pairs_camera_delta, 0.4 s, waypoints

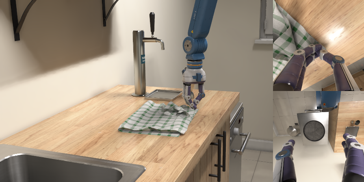R 375 -466 1904, 4 97 23, -40 23 -89, 126, tips 0 -75 146, 12 74 147, -12 74 147. L 223 55 1488, 1 97 23, 94 -9 33, 0, tips 0 0 144, 12 2 144, -12 0 146. Camera 1340, -4 -97 -23

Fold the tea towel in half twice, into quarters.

R: position x=-1 y=+0 z=+1 rotation rx=+0.0 ry=+0.0 rz=+0.1 | L: position x=-7 y=-10 z=-4 rotation rx=-0.1 ry=+0.0 rz=+0.1 thumb thumb_x=+0 thumb_y=-20 thumb_z=-13 index index_x=+0 index_y=+13 index_z=-7 middle middle_x=+0 middle_y=+18 middle_z=-10
